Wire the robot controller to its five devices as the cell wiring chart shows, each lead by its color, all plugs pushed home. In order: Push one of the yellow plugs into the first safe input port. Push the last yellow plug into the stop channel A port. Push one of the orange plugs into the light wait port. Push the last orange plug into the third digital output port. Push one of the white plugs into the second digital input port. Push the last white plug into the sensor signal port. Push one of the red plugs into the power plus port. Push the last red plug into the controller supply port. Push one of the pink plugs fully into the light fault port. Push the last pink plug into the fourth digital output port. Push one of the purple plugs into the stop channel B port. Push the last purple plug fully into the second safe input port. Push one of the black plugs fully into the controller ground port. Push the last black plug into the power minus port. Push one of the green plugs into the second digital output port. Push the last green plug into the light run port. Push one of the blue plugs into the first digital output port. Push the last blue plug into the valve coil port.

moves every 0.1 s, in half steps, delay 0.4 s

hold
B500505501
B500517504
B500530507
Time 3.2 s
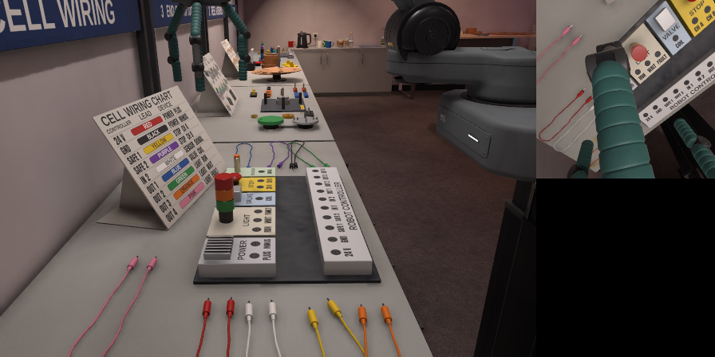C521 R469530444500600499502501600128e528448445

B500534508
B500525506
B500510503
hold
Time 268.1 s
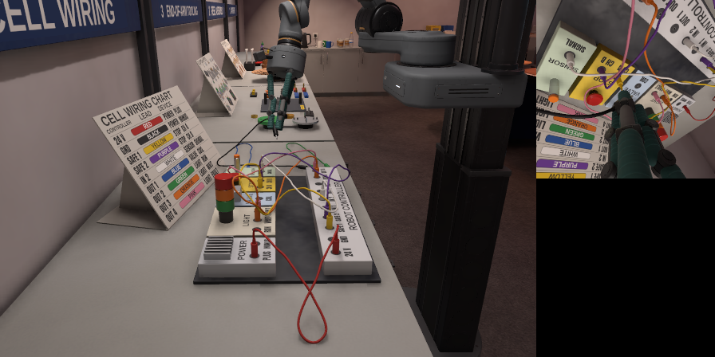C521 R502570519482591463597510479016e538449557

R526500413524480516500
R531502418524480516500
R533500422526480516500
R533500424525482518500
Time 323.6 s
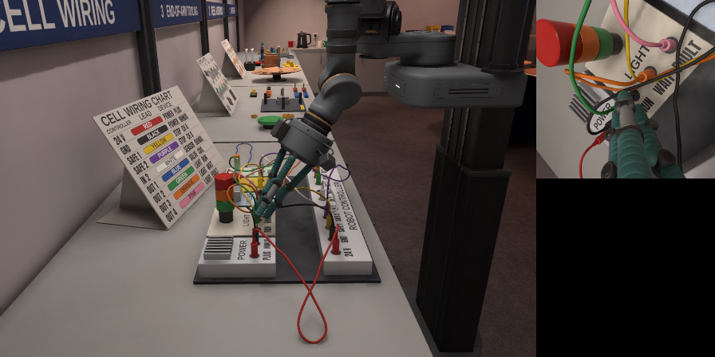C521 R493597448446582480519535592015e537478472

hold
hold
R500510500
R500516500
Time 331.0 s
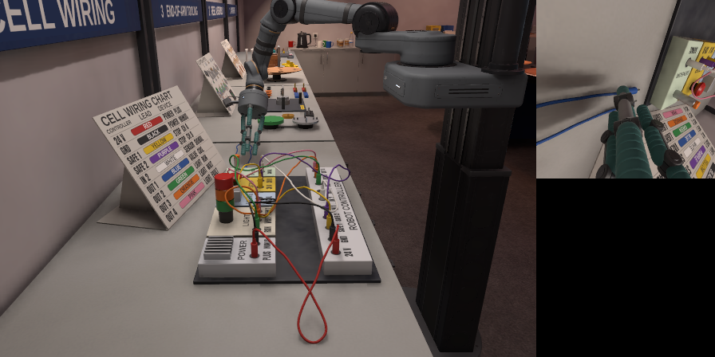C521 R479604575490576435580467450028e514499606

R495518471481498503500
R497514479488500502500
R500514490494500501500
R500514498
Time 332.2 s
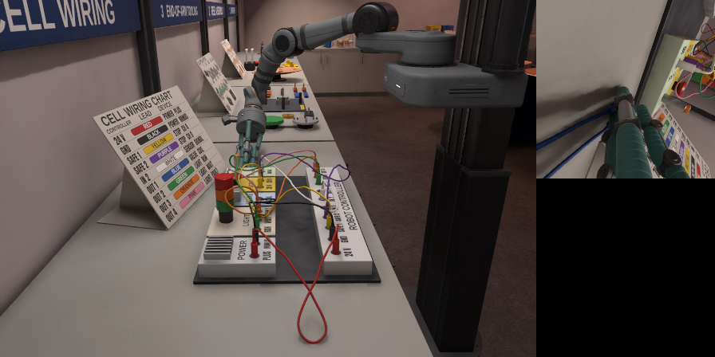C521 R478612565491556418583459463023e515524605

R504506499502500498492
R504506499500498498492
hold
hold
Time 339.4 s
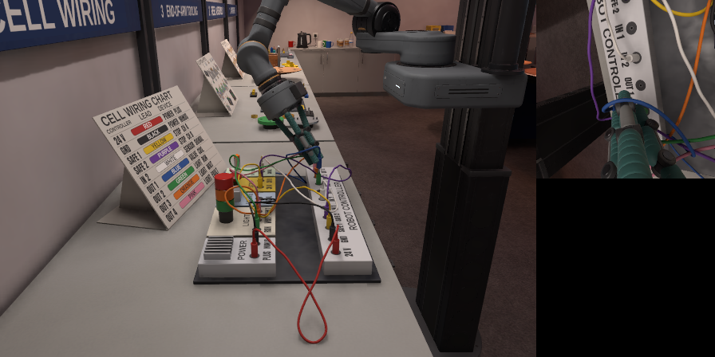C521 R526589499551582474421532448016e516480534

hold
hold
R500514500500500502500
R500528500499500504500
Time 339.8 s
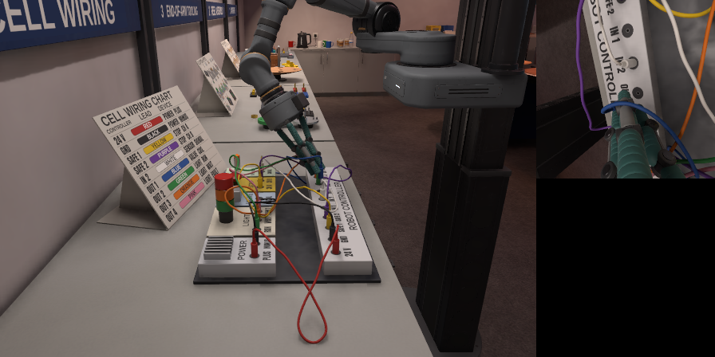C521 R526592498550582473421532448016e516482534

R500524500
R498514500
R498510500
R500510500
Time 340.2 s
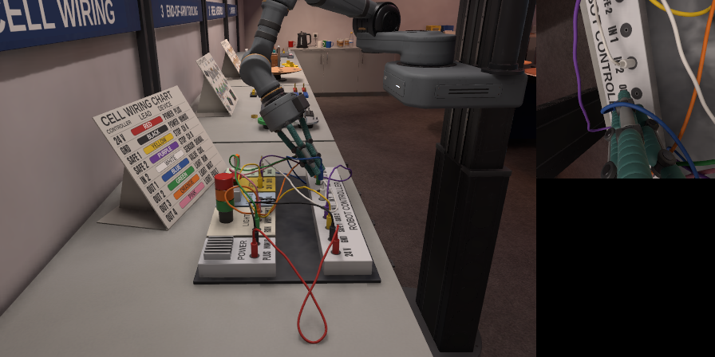C521 R526594498550583473420531448016e516482534

R500512500
R500510498
R500508500
hold
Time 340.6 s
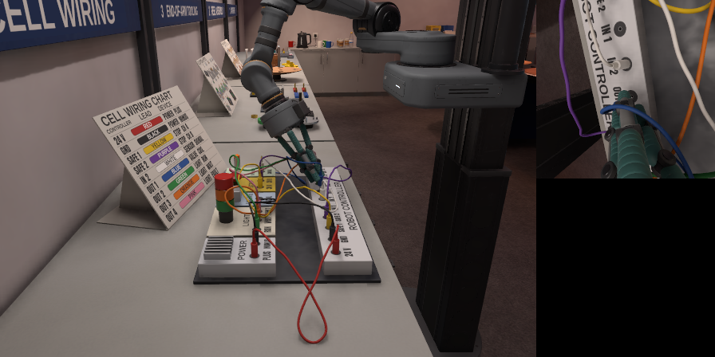C521 R526598498549583473420530448016e515485533

hold
R500508500
R500514500
R500516500
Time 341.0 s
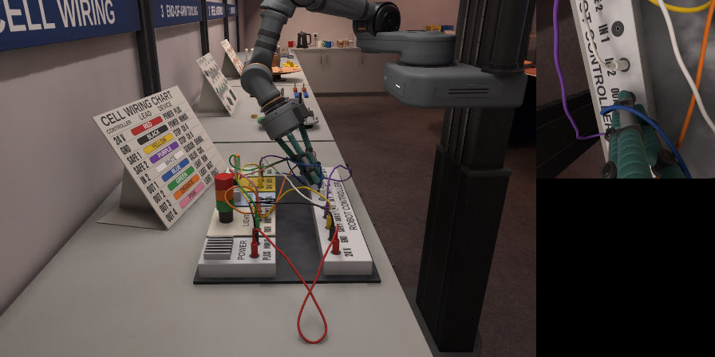C521 R526599498549583473420530448016e515487533

R500516500
R500518500
R498518502
R498512502502498502500
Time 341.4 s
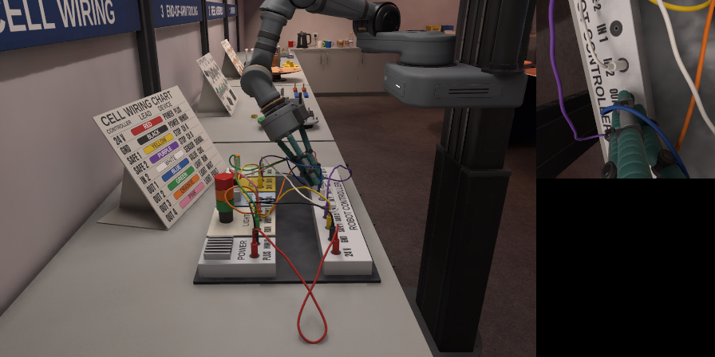C521 R526600498549583472420530448016e514487533

hold
hold
R498504502
R498498502
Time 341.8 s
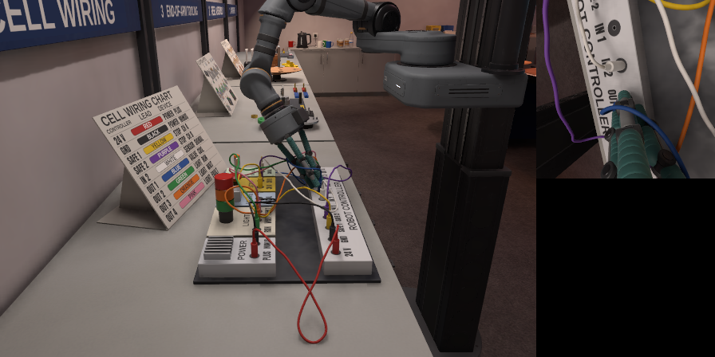C521 R526601498550582472420531448016e514489533

R498496502
hold
hold
R498496502500500500512
hold
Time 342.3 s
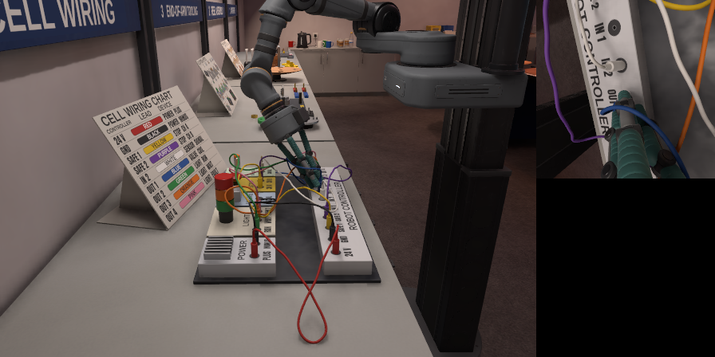C521 R526601498549583473420530448016e514488533

hold
hold
hold
hold
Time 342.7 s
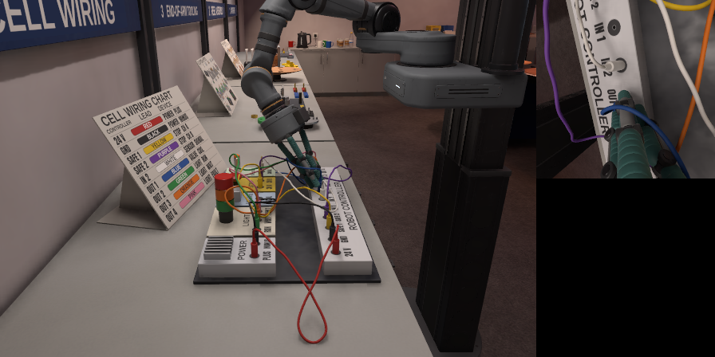C521 R526601498549583473420530448018e514488532

R498494502
R491484505
R484470510
R478456513500502500500
R475440514501502506500
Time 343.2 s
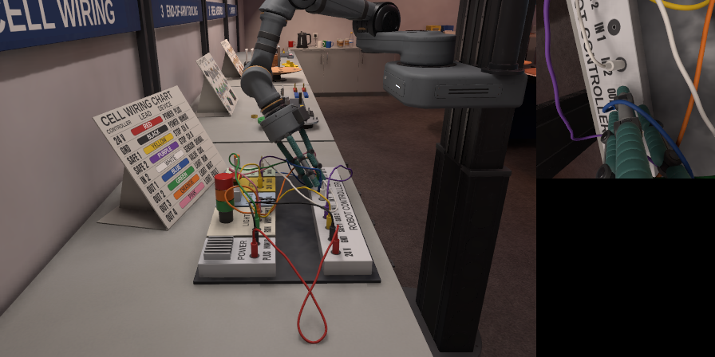C521 R526601498549583473420530448028e515487533

R479422517500498512500
R481416519499494518500
R476420524498490526500
R470436534497488530500
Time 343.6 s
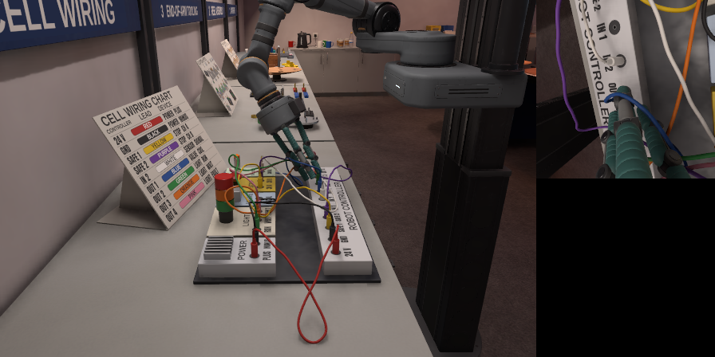C521 R522594500548583473420529448028e515483535

R467456543499486530500
R466474549503486529500
R463486551505486529500
R461494550505486531500
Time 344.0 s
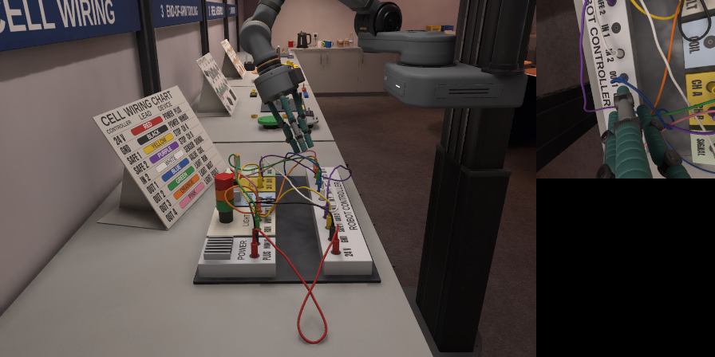C521 R517577505536590473418517445028e525466542

R461496550507484532500
R461496552507484530500e532492527
R461498552507486530500
R459498552507484530500
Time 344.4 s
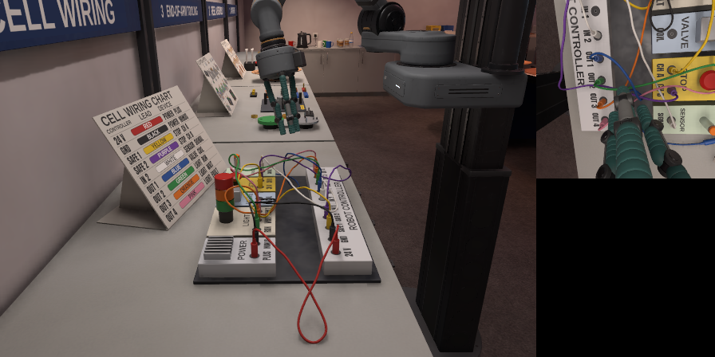C521 R510570515516596477422498437028e534457550

R457496550507484530500
R457498550507484530500
R457498550509484530500
R455502552509484530500
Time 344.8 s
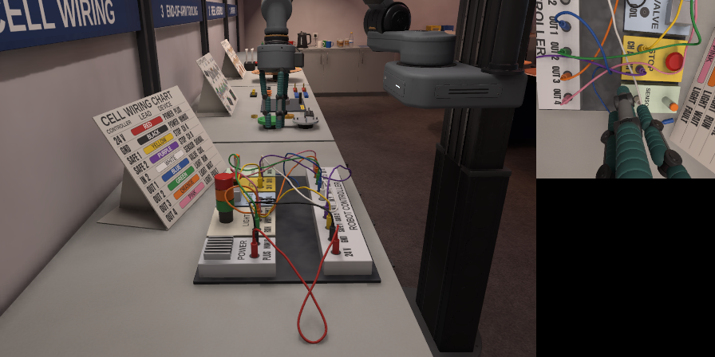C521 R501569527496598483432484428028e541454556

R455508552509484530500
R461522550510482528500
R467540551510478524500
R474558546511476522500
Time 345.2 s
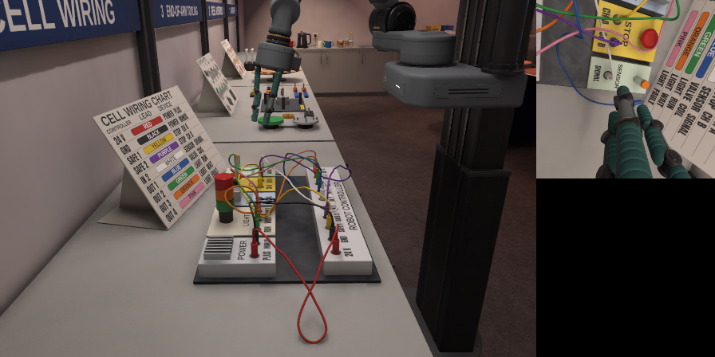C521 R491569538475596486447475419028e545453561

R479572539509476522500
R485578530505476521500
R491580521501478520500
R493578515499482518500
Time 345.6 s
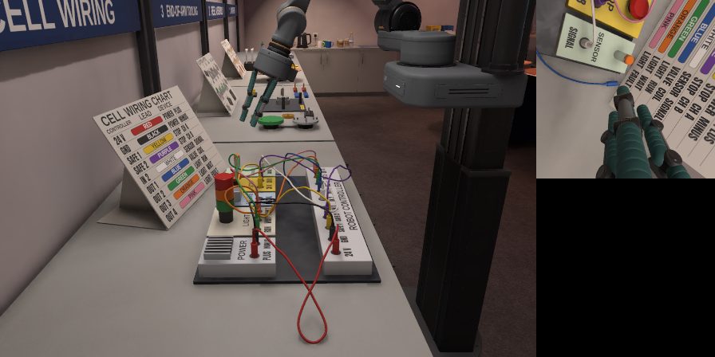C521 R483574549458590488465472411028e544457566

R496570510495486515500
R499556508494492511500
R499540506495498507500
R499524504
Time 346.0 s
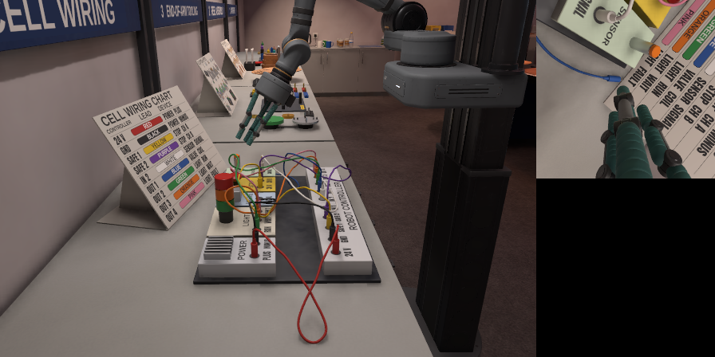C521 R479590556447583483486472405028e536473571

R500510500500500502500
hold
hold
hold
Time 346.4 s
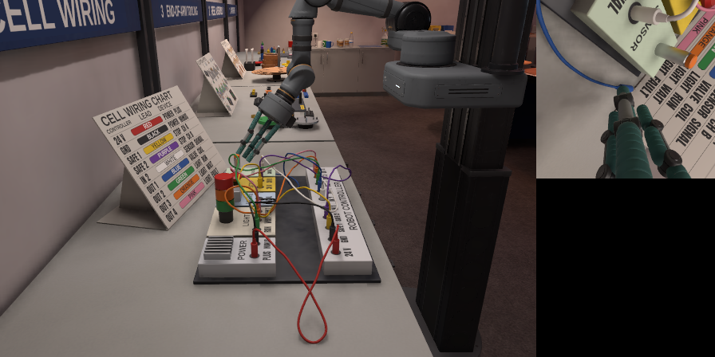C521 R478603558441577477496468405028e532488576

R496504499497502504500
R490508498497504508500
R481514495496508514500
R473518492495512519500
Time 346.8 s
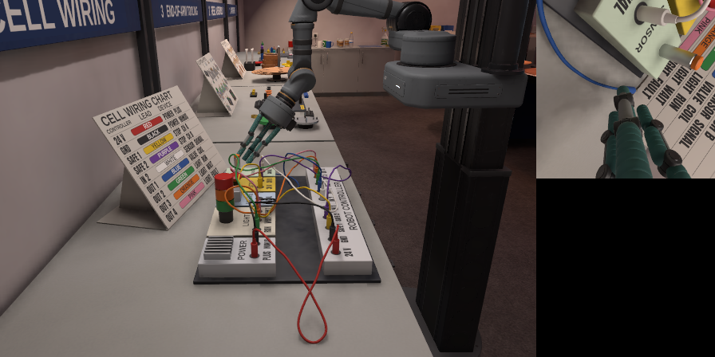C521 R478604558440577477496468405028e532489576

R471520491492512523500
R471520493492512523500
R477518494495510519500
R483514495498508514500
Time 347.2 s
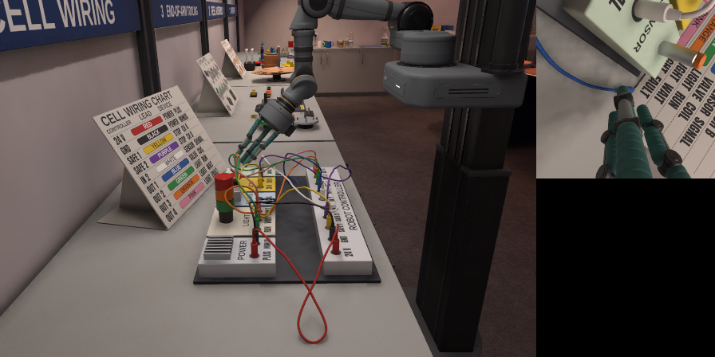C521 R475606557434571477495465407028e532494575

R490514496499504508500
R498514498
R500510500
hold
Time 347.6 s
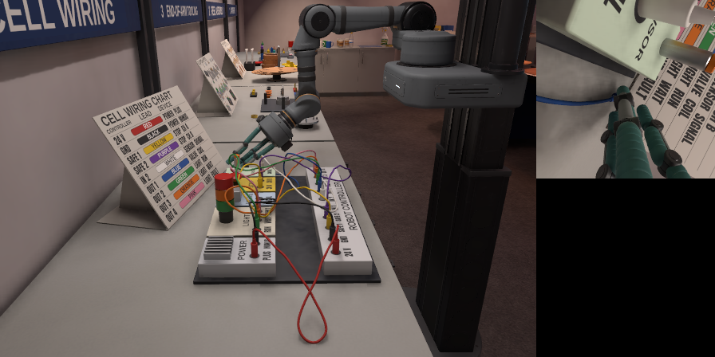C521 R469611555422559480493460409028e533507571

hold
R500506500500500498490
R500508500500500498490
R500508500500500498490
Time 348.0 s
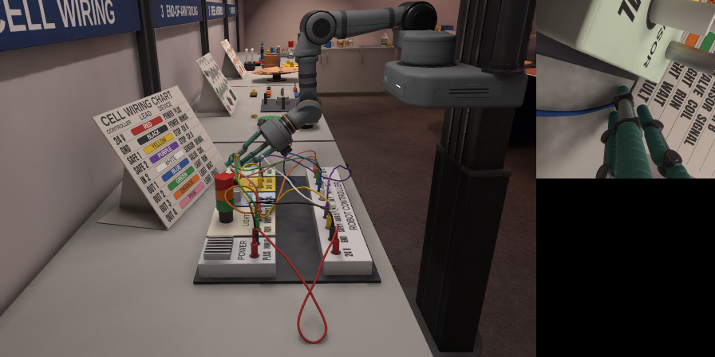C521 R468612555420557480493459409028e533512570

R500504498500500500492
hold
hold
hold
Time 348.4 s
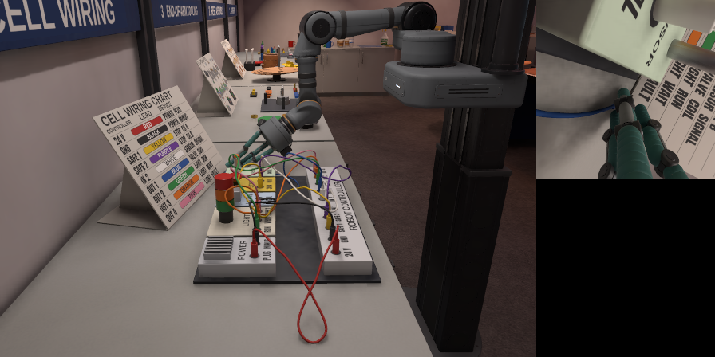C521 R468613555420557481493459409017e533512570

R498502498498500498492
R498502498500500498492
R500502498500500500492
R500502500
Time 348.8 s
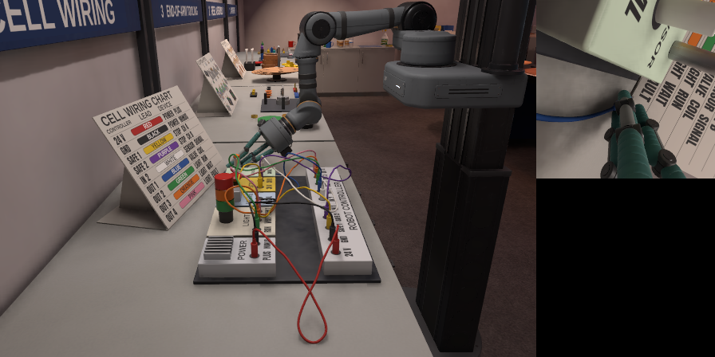C521 R468613555420557481493459409016e533512570

hold
hold
R500490502501500496500
R498476502501500492500
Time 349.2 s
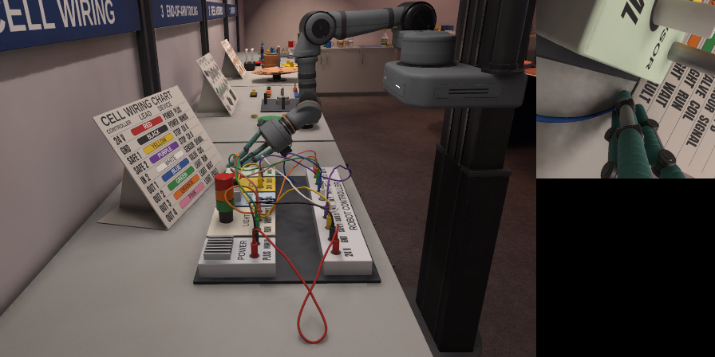C521 R468613555420557481492459409016e533512570

R496456501502502486500
R498440502501506480500
R500430500498510475500
R504424499496514473500
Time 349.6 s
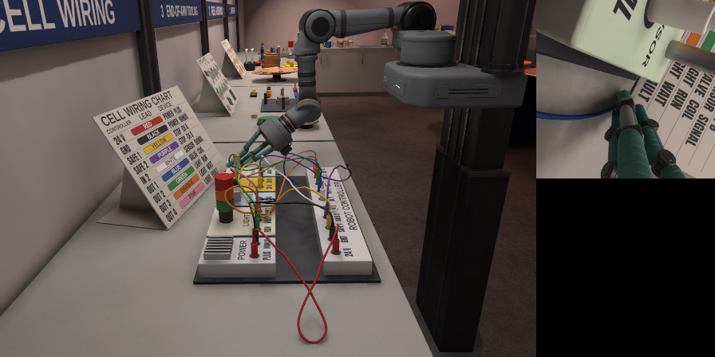C521 R468611555421559481492459409016e533510570

R506422499494518473500e521392493
R510424502492520472500
R516428501490522474500
R520432499490524474500
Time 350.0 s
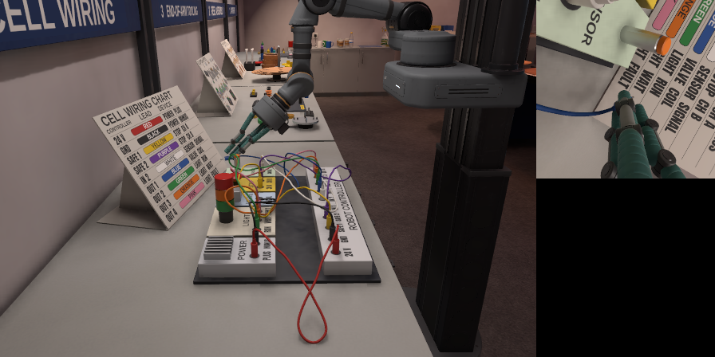C521 R468598555430570484481461410016e532491569

R529440497490524474500
R535448494488522474500e534448503
R540460490488522472500
R545470485489522470500e528478502
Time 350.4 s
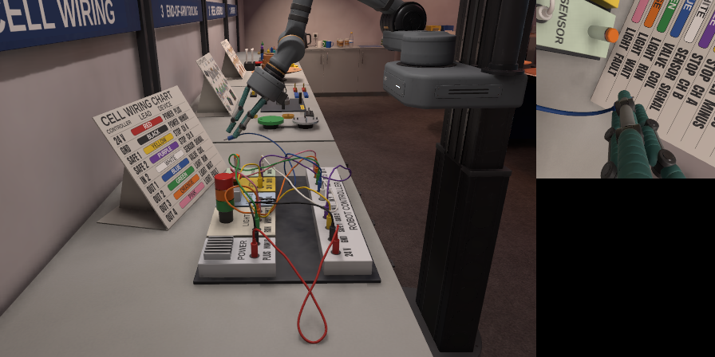C521 R472581555444582489459461417016e537470568

R545476475487518469500e518486501
R546478467487518469500e507486495
R543480458489518468500
R540484454489516468500
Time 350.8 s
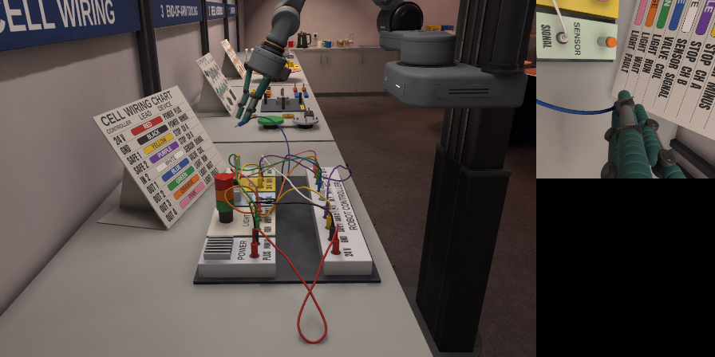C521 R481570553462592490436466431016e546457568

R533486445487516468500
R530486438487516466500
R525490433489514466500
R518494428491514466500
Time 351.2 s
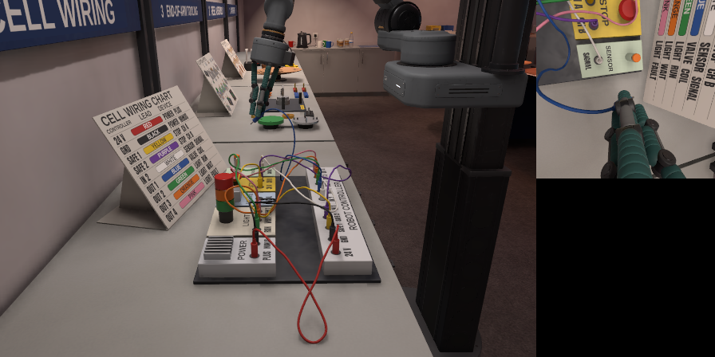C521 R490566546480597486423476441016e546454567

R510500423491516466500
R501504419491516466500
R489512415491516468500
R478520411491516470500
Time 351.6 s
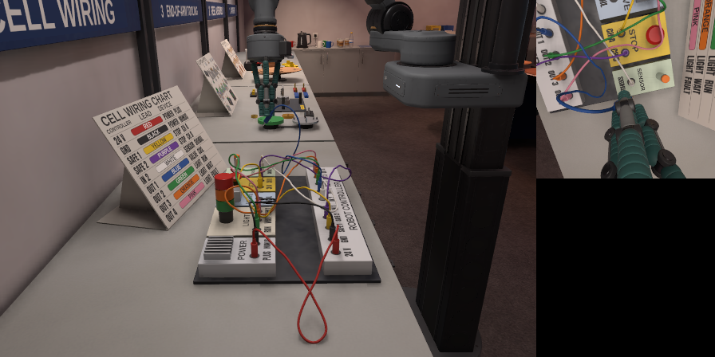C521 R496563532503598479412493452016e540455562

R470534410493516470500
R466546411492516472500
R470564422494514477500
R478578438497510481500
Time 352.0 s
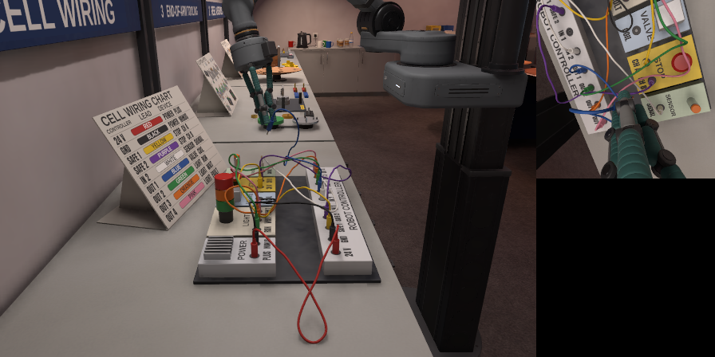C521 R496565513525593472408514463016e526462552

R487578457498506488500
R494572473499502494500
R498554486500500498500
R499536494
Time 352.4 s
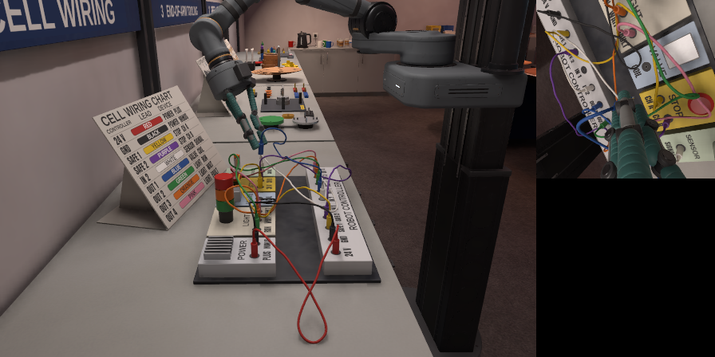C521 R489576495541584465410532471016e508480540

R498518498500500502500
hold
hold
hold
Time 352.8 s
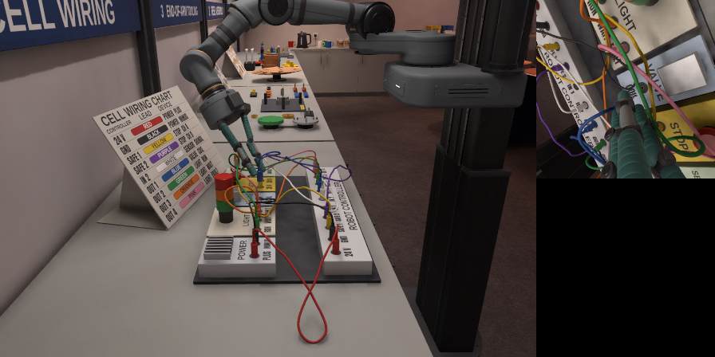C521 R488590489546581465412538472016e500497533

R500502500
R498516500498500502500
R498528498
R498524498
R500516498
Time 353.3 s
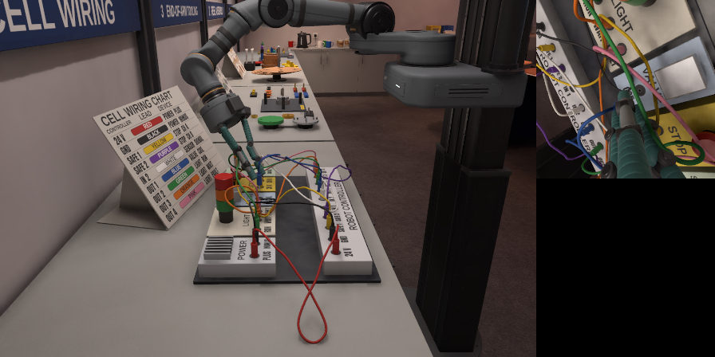C521 R488592489546581464412537472016e500498532

R500510500500500502500
R500510500
R500512502
R500512500
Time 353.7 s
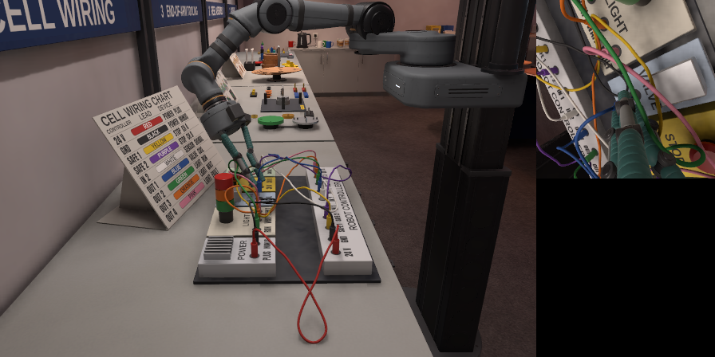C521 R488596489545581463411537472016e499501532

hold
hold
R500510502
R500516502
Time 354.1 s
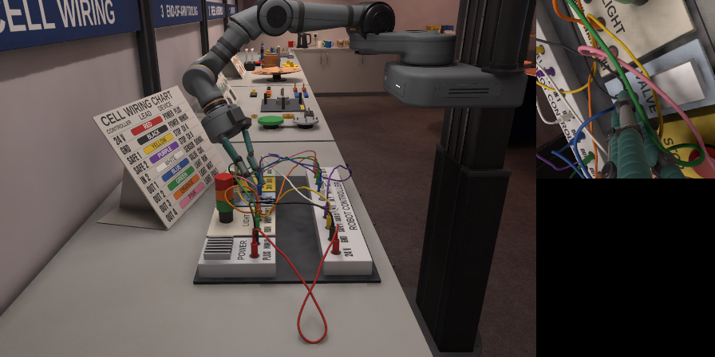C521 R488598489545581463411536471016e499503532

R498516502
R498518502
R500520502
R500522502
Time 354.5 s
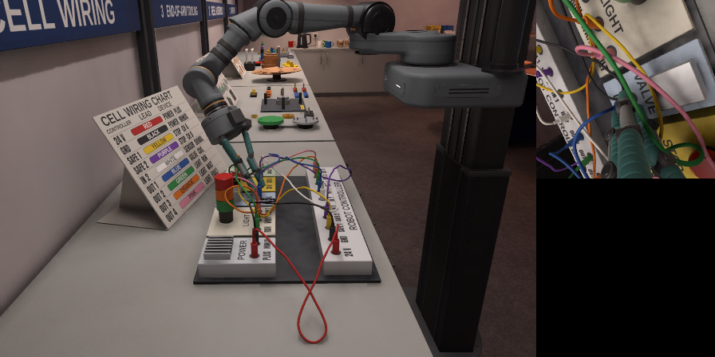C521 R488599489545581463411536471016e499504532

hold
hold
hold
R500504500
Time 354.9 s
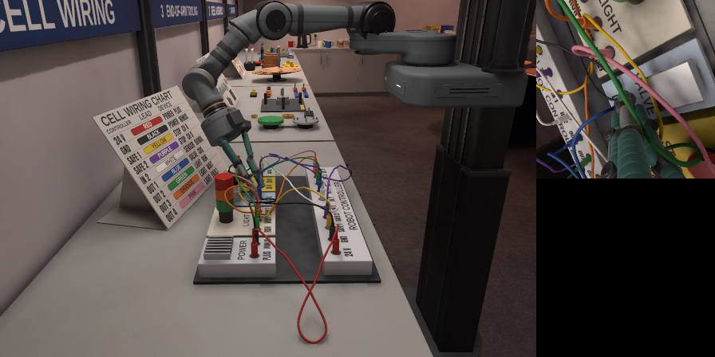C521 R488600489545581462411536471016e498505532

R500496500
hold
hold
R500496502500500500512
hold
